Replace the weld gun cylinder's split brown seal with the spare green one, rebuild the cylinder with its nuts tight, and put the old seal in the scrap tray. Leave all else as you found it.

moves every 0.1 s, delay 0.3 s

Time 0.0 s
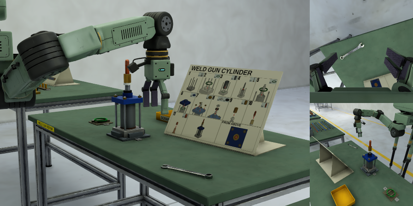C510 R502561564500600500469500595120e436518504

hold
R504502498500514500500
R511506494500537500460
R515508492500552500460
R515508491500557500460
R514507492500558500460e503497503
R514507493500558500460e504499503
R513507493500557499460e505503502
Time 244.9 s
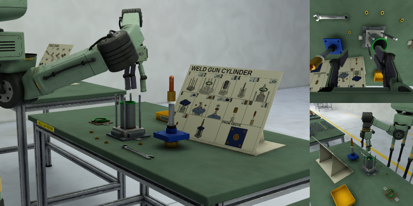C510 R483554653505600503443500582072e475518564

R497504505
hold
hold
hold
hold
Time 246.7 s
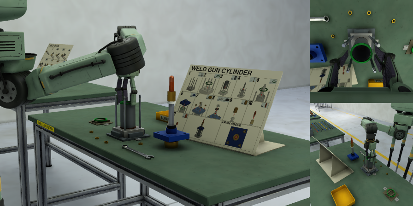C510 R475571664500600500444500583073e479523575

R500500500500500500476
R500500500
hold
hold
hold
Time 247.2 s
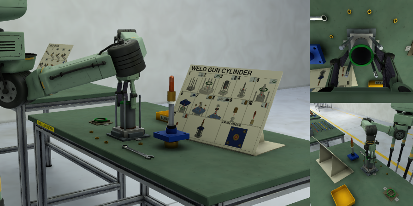C510 R475573664500600500444500583069e480524575

hold
hold
hold
R500490500
R500478500
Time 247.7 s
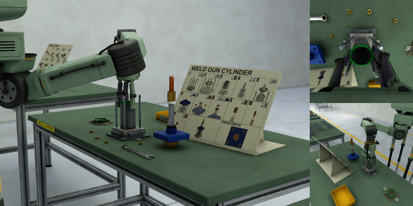C510 R475573664500600500444500583057e480524575

R500464500
R500454500
R500448500e491473505
R499449500
R500456501
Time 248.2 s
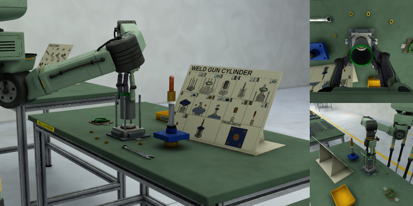C510 R475562664500600500444500583057e479520576

R502464503
R507475509
R513483517
R521493527
R527500535
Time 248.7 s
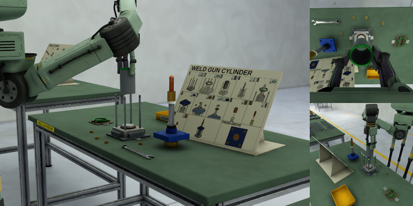C510 R475539665500600500444500583057e475509579

R525510534
R520519528
R514530521501499499500
R510539517
R509546518
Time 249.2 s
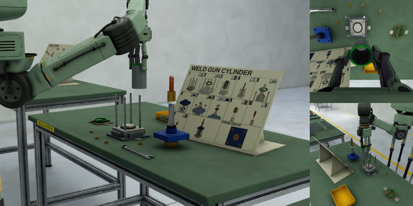C510 R487539680499600499444500583057e475508595

R510547521
R510547523
R510547522
R508547517
R504543510
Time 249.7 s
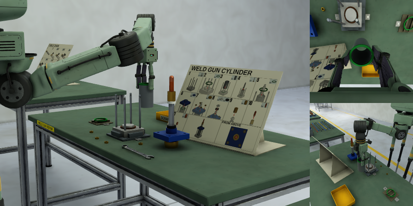C510 R493561690500600499444500583057e478519603

R501531504
R500517501
R500507500
hold
hold
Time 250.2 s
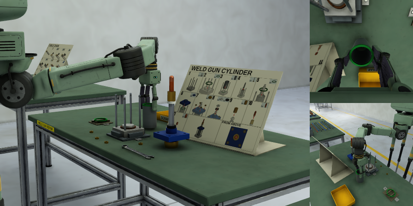C510 R495581697500600500444500583057e480530608

hold
R500500500500500500515
hold
hold
hold
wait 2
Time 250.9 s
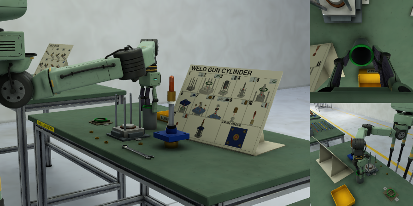C510 R495583697500600500444500583062e480531608

R500491499
R500475499
R498466496
R493467490500499500497
R488472479500500500500
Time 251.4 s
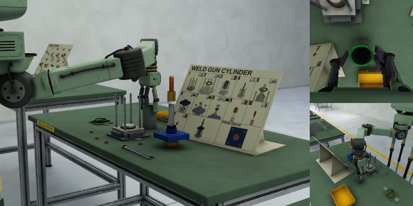C510 R495581697500600500444500583072e480530608

R482473469
R479472464
R478472464e497481465
R477476463499501501500
R474484460
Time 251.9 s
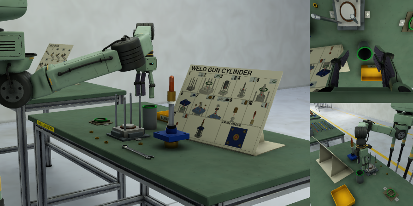C510 R490565688501600500444500583069e479522600

R476493463
R482502472
R489514483
R494527491
R498537497
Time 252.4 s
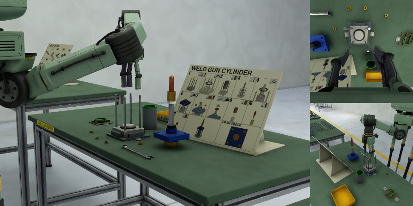C510 R478555669501600500444500583069e478515581

R499545500
R500539500
R500520499
hold
R500499500
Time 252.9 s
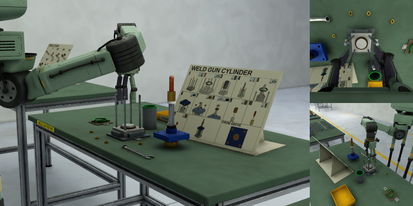C510 R475570664500600500444500583069e479522575

hold
hold
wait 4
R500515500
R500530500
R500535500
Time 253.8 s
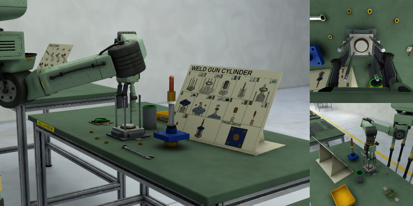C510 R475575664500600500444500583069e480525575

R500530500
R500523500
R500519500
R500510500
R500503500
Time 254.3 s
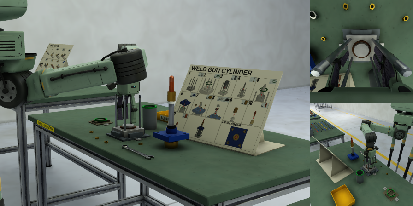C510 R475587664500600500444500583069e481531574

hold
R500500500500500500485
R500500500
hold
hold
